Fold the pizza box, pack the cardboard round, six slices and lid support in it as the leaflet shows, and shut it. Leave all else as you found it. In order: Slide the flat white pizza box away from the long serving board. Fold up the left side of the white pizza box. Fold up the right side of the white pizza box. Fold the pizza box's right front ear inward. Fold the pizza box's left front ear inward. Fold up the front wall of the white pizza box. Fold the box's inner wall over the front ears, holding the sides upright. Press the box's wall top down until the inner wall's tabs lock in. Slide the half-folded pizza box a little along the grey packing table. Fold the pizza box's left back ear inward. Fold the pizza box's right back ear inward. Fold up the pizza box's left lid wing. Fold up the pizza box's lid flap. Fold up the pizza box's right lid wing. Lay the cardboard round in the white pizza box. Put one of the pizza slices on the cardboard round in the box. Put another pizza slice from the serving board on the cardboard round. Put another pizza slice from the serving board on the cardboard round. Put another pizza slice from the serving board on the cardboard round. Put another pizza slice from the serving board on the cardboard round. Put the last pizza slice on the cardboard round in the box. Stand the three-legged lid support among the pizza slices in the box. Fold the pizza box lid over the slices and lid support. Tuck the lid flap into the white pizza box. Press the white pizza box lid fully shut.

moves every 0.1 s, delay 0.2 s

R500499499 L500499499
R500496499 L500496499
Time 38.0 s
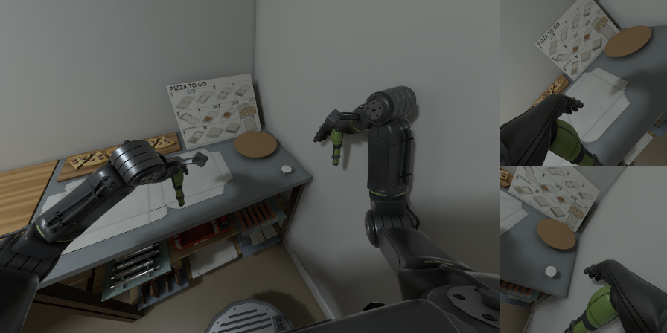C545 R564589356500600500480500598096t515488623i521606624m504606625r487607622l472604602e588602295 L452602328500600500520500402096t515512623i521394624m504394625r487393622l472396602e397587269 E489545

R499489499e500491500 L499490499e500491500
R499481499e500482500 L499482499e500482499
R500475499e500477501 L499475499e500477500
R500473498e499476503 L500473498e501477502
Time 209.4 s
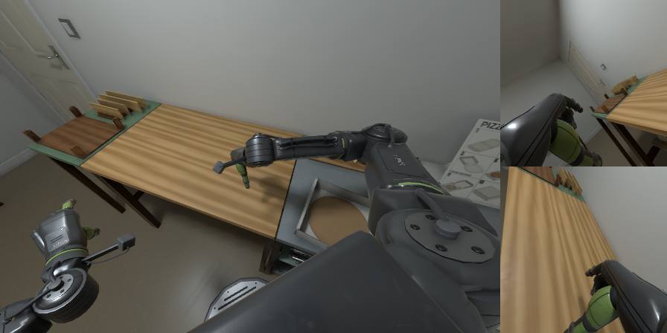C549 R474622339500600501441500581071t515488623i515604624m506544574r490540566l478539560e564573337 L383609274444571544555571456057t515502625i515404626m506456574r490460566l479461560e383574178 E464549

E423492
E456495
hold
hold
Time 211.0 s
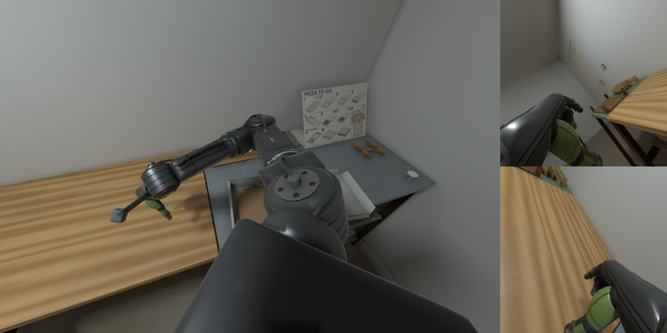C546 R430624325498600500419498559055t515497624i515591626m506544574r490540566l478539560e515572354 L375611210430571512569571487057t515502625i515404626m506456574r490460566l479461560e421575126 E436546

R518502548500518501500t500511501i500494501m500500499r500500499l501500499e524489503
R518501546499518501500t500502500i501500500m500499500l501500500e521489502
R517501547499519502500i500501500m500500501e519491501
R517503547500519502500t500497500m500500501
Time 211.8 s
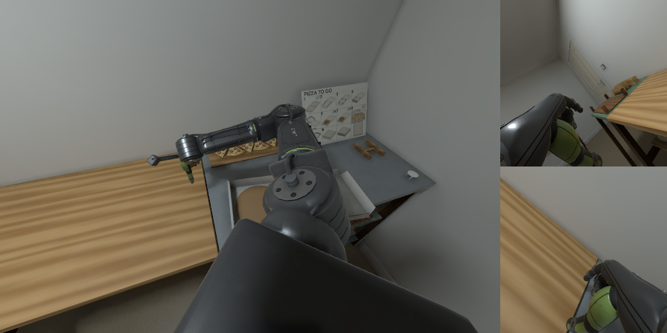C546 R444627368492600500464497593050t515503625i515591626m506543575r490540566l479539560e532566356 L375611210430571512569571487057t515502625i515404626m506456574r490460566l479461560e421575126 E436546

R515500545500519501500
R515501546500518502500
R516502546500518502500
R516502547500519502500
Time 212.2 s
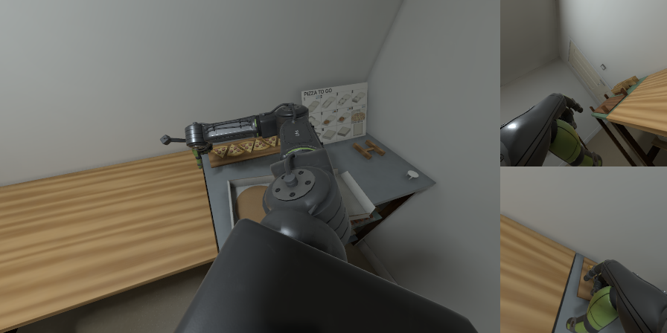C546 R450628389490600501492498600050t515503625i515591626m506543575r490540566l479539560e533566355 L375611210430571512569571487057t515502625i515404626m506456574r490460566l479461560e421575126 E436546

R516502548500519502500e488501501
R516503548500518502500
R516504546500518502500
R514513539500516501500
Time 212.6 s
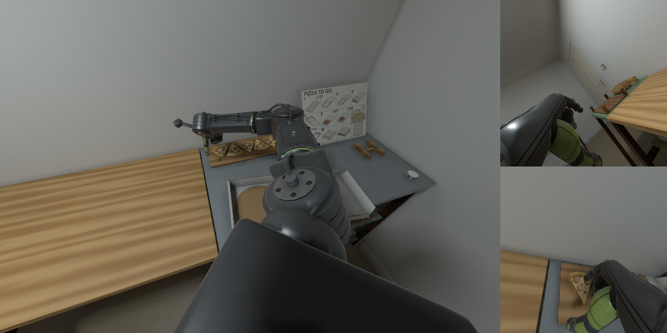C546 R458630414488599504524500597050t515503625i515591626m506543575r490540566l479539560e528567356 L375611210430571512569571487057t515502625i515404626m506456574r490460566l479461560e421575126 E436546

R512518531500513501500
R507513517
R502503504501502500500
hold
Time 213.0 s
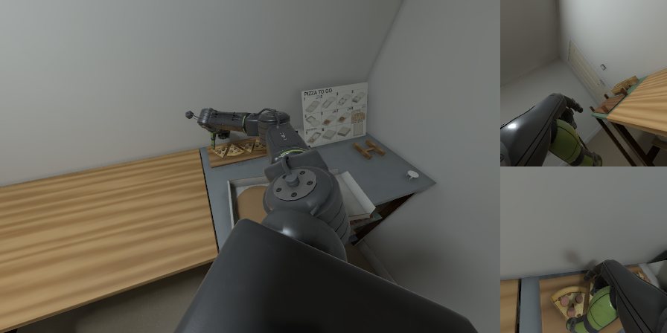C546 R462637425487599504539501592050t515503625i515591626m506543575r490540566l479539560e520571354 L375611210430571512569571487057t515502625i515404626m506456574r490460566l479461560e421575126 E436546

R500498498
hold
R500501499t500495500i500505500
R499512500
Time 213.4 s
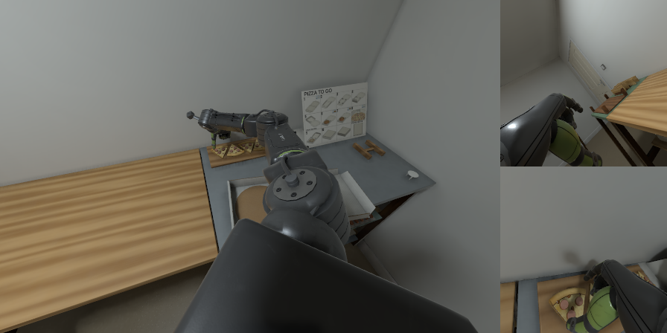C546 R462636425487599505539500592050t515503625i515591626m506543575r490540566l479539560e519571355 L375611210430570512569571487057t515502625i515404626m506456574r490460566l479461560e421575126 E436546

R499523501
R500524500
R501518499
R501513498
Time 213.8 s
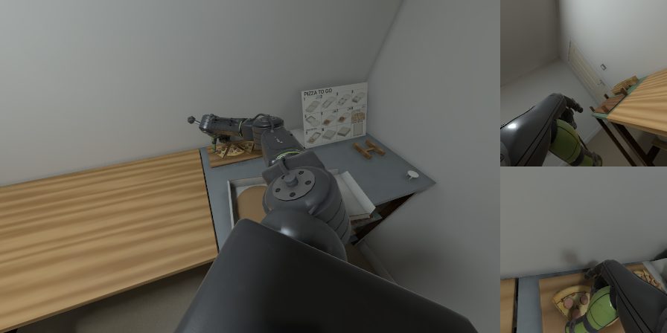C546 R461646425487599505539500592057t515498625i515596626m506543575r490540566l479539560e516575353 L375611210430571512569571487057t515502625i515404626m506456574r490460566l479461560e421575126 E436546

R501510498
R501505498
hold
Rt500501500i500499500
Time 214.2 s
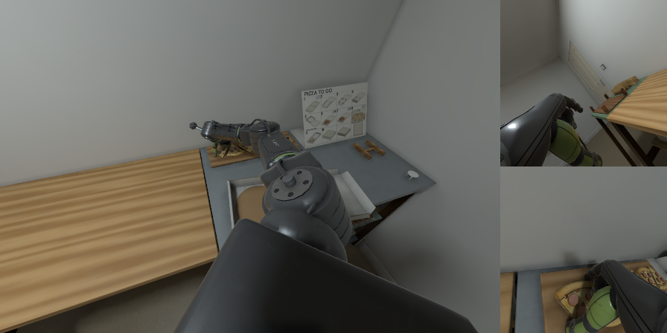C546 R462650425487599505539500592057t515498625i515596626m506543575r490540566l479539560e514578353 L375611210430570512569571487057t515502625i515404626m506456574r490460566l479461560e421575126 E436546

Rt500507501i500493501m500500498r500500499l500500499
Rt500514501i500487501m500500497r500500497l500500497
Rt500516501i500485501m500500497
Rt500509500i500492500m500500497r500500497
Rt500500499i501501500m500500497r500500497l501501498
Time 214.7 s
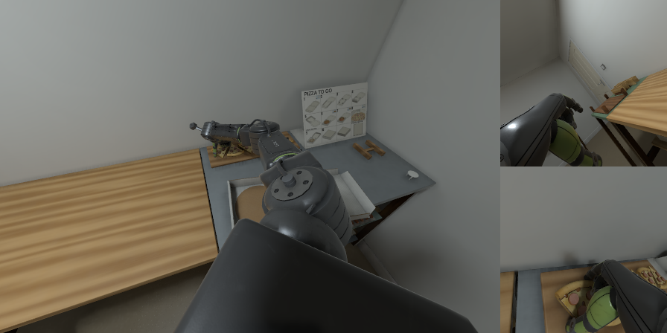C546 R461650425487599505539500592048t515504625i515589626m506544573r490540564l479539558e514578353 L375611210430570512569571487057t515502625i515404626m506456574r490460566l479461560e421575126 E436546

Rm500500497l501501498
Rt500502500i500499500m500500497r500501498l500500498
R501500499t500503500m500500497l500501498
hold
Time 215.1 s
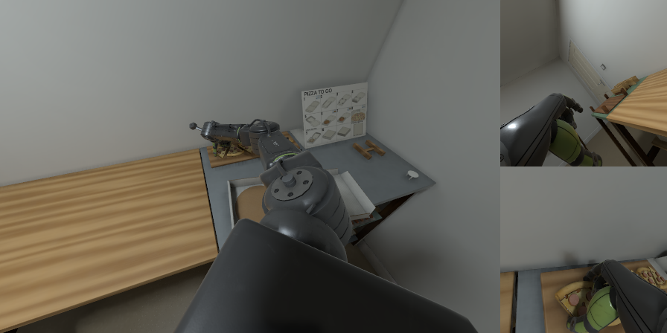C546 R461650425487599505539500592047t515504625i515589626m506544567r490541560l479540554e514578353 L375611210430571512569571487057t515502625i515404626m506456574r490460566l479461560e421575126 E436546

Rr499501499
R501501499t500503500i500497500
R501503499m500500501l500499501
R501502499
R501499499
R501493499
R501485499t500504500i500496500
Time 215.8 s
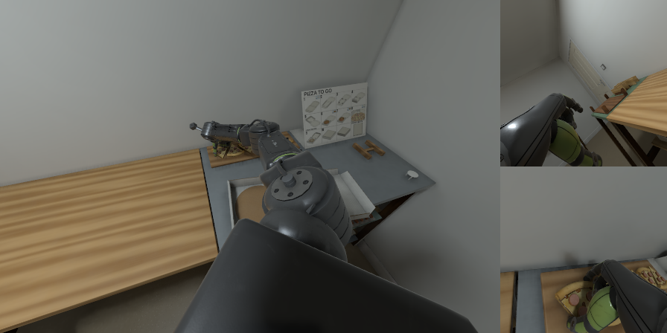C546 R461650426487599505539500592047t515504624i515589626m506544567r490541559l478540554e514578353 L375611210430570512569571487057t515502625i515404626m506456574r490460566l479461560e421575126 E436546

R501473498e509486505
R502460496500499500500e515479506
R505460487500494500500t500504500i500496500
R509471475500487500500
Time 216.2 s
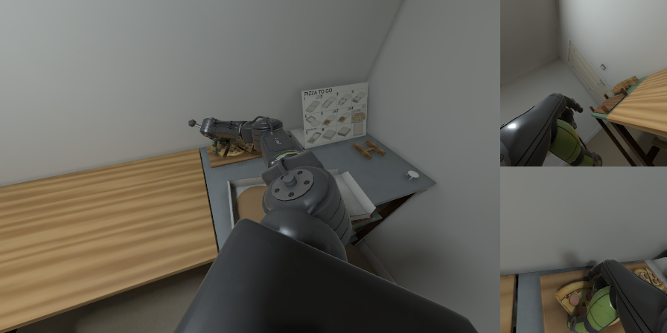C546 R462642425487599505539500592046t515505624i515588626m506544567r490541559l478540554e519572354 L375610210430571512569571487057t515502625i515404626m506456574r490460566l479461560e421575126 E436546

R513485468500483500500t500504500
R515494465500482500500
R515498463499481500500
R514499463499481500500
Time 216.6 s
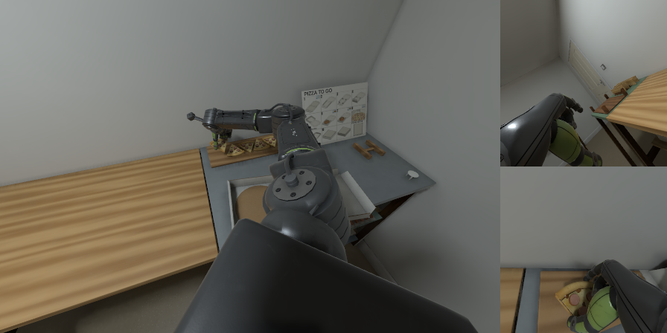C546 R467631412487599503517499599045t515506624i515588626m506544567r490541559l478540554e537564355 L375610210430570512569571487057t515502625i515404626m506456574r490460566l479461560e421575126 E436546

R514499464499481500500
R514500463499481500500
R515499463499481500500
R515499464499481500500t500505500i500496500
